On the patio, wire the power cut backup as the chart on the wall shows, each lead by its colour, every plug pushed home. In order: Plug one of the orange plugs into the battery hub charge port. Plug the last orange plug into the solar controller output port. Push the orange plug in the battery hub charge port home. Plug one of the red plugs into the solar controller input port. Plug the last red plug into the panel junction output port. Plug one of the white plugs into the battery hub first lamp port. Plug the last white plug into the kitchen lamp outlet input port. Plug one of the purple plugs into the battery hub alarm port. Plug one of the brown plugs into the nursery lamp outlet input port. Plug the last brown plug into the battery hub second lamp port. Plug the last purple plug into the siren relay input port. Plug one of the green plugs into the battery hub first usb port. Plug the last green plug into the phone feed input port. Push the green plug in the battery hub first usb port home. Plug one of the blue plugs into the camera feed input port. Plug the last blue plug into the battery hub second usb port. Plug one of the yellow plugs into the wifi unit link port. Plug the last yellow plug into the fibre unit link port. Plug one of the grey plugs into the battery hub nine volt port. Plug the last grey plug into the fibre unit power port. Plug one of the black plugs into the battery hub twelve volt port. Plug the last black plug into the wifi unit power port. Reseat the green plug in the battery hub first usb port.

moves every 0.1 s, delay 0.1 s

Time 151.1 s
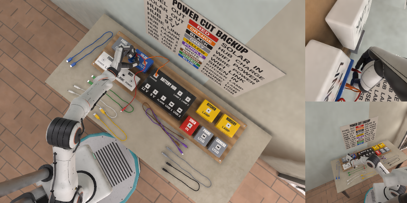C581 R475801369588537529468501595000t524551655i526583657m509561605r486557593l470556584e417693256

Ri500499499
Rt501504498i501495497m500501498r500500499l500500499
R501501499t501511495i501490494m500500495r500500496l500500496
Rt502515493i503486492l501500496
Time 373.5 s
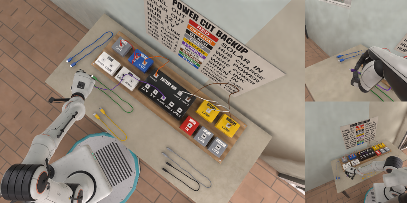C581 R392796330474593525527482595000t525552655i526578657m509563592r486560582l469558575e402664220

R515468504509498496500t501505498i500496498m500500498r500501498l500501499
R514470503508498495500t501506497i500495497l500501498
R515470502508498494500t501507497i501494497m500500498r500501498
R518470501508498494500
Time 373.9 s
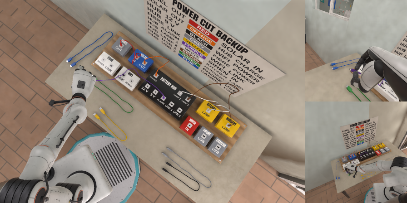C581 R399782332479591537522468592000t525552655i526578657m510563591r486560581l469559573e403660210

R522469498508498493500m500501499r499501499
R524470496508498492500t501506497i501495497r499501499
R525472495508498492500t501507497
R525473494509498491500i501494497
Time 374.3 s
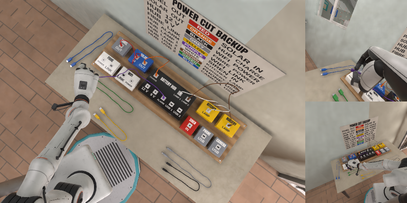C581 R409768332488587547515454588000t525552655i526577657m510564590r485561580l469559573e404658200

R525474493508499491500t501508496i501493497
R525473493507499491500t501509496l501500499
R525473495507499490500i501493496
R524474495507499490500m500500499
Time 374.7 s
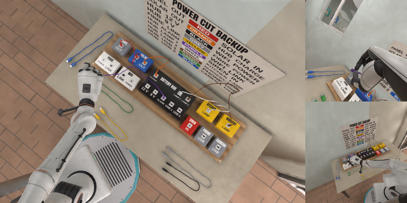C581 R420755329499582558505443582000t525552655i526577657m510564589r485561580l469559572e403657190

R523476495507499490500
R523477495507500490500
R523477494506500490500
R524475494506500490500
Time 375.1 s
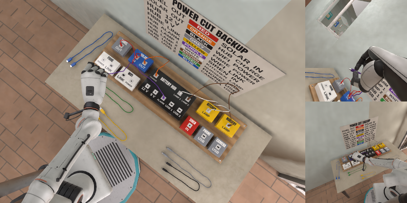C581 R431744328510575566495434575000t525552655i526577657m510564589r485561580l469559572e401657184

R525473494506500489500
R524474494506500488500
R524474492506500488500
R525475491505500488500
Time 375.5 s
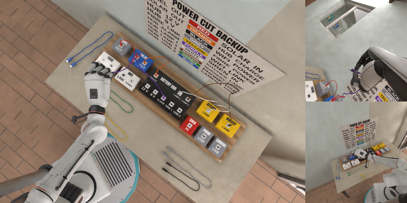C581 R442731325522566572483430569000t525552655i526577657m510564589r485561580l469559572e398657180

R526476487504501487500
R525478482504501486500
R524480478504501486500
R524481477503501486500
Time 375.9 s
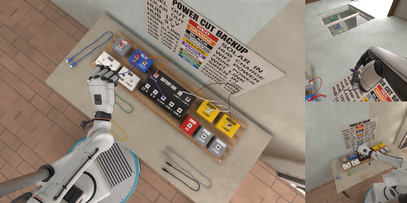C581 R454720319534555576469430564000t525552655i526577657m510564589r485561580l469559572e395657176

R523482478502502486500
R523483478501502486500
R523483478501502486500
R522484479501502486500
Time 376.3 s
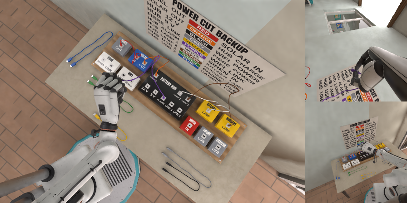C581 R464711309546544577456436563000t525552655i526577657m510564589r485561580l469559572e389659172

R523484478500503486500
R525484477499503485500
R525483476499503485500
R524484477499503485500
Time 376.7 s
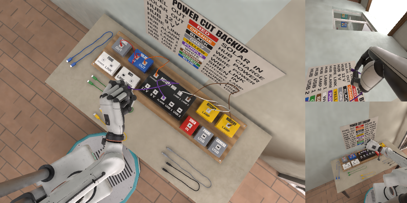C581 R475703300557532576444447564000t525552655i526577657m510564589r485561580l469559572e384660172

R523483477498503485500
R524484477497503485500
R522491478497502487500
R519500478496502490500
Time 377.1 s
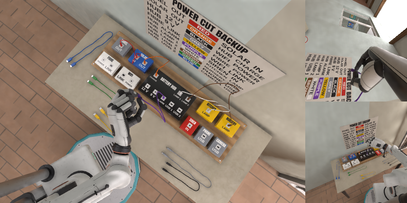C581 R485695289565520573436462567000t525552655i526577657m510564589r485561580l469559572e380660174

R516511477495503492500
R512521477494503495500
R509529478493502497500
R509532478493502498500
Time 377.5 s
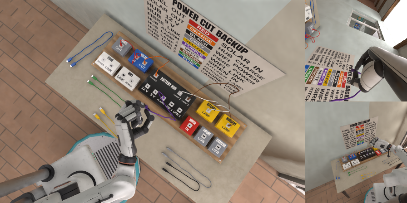C581 R491700279569518570434475571000t525552655i526577657m510564589r485561580l469559572e379660177

R509531479494502499500
R508529479494501500500
R508531479494501501500
R508533479493501501500
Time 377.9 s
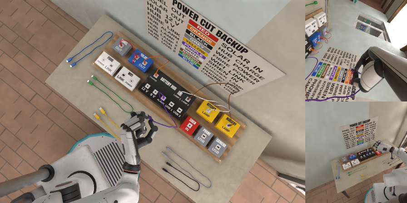C581 R495712270570522568435482574000t525552655i526577657m510564589r485561580l469559572e381659180

R508534479493501501500
R507534478494501502500
R508534478495500503500
R509534479495500503500
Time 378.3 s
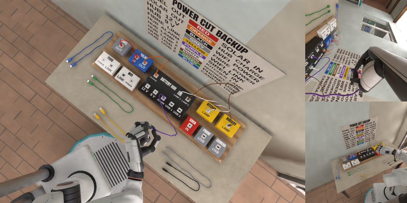C581 R498726260570529565435488575000t525552655i526577657m510564589r485561580l469559572e386658183

R509535482495500504500
R507537485495499505500
R506539488496498506500t502509495i501494497
R505539490497498507500
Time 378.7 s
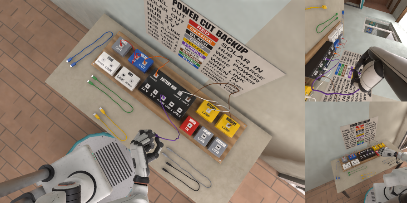C581 R501741253567536565434489574000t525552655i526577657m510564589r485561580l469559572e397657185

R505540491497497508500t502508496i501495498
R505539492498497508500t501507496i501496498r500500499
R505537492498498507500t501506497
R504535493498498507500i500497499
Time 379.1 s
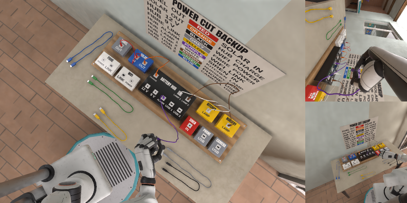C581 R503758249559545567432483571000t525552655i526577657m510564589r485561579l469559572e415658185

R505537493499497507500
R506539494499497507500
R510536496499496505500t501504497i501498499m500499501r500500501l500500501
R514529498499495502500t501505497i501497499
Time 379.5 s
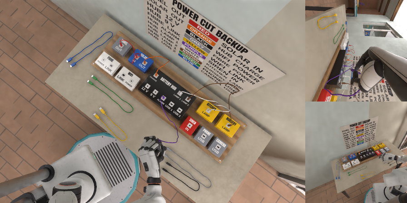C581 R505774246551551569430477568000t525552655i526578657m510564589r485561579l469559572e433663184

R522520502499495498500t501506496i501496498
R529511507499495495500t500505498i500497499r500500499
R533505510499494493500t500506497i500496498
R535501510499493491500t501507497i501495498
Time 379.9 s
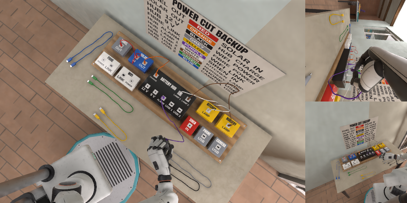C581 R516781248546549573424480562000t525552654i526578657m510563589r486561580l468559573e449670184

R537500511500493490500t501506497i501496498m500501499
R536500513500494491500t501507497i501495498
R534502513500496491500t501508496i501494497
R531503513500497492500
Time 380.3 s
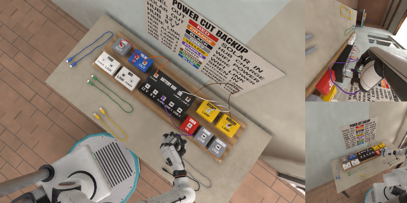C581 R532781254544544578416491553000t525552654i526578657m510564589r486561580l468559572e459678186

R529508516500497494500t501509496i501493497
R528513520500498496500
R523516520
R518516518
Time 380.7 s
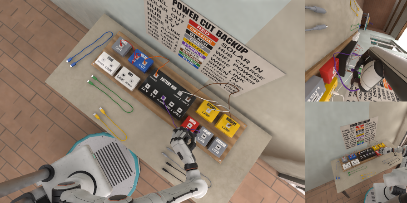C581 R544785262543540581413497548000t525553655i526578657m510564589r486561580l468559572e468686190

R513513513
R508509508500501499500
hold
R500502500t501506497i501495498
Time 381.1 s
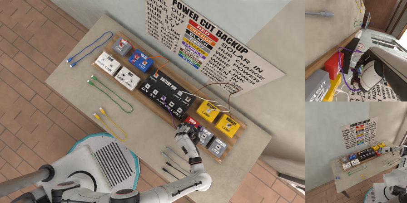C581 R550789267544540580413498549000t525553655i526578657m510564589r486561580l468559572e473693193

Rt500504498i500497499
Rm500499501r500500501
Rt501504497m500499502l501500501
hold
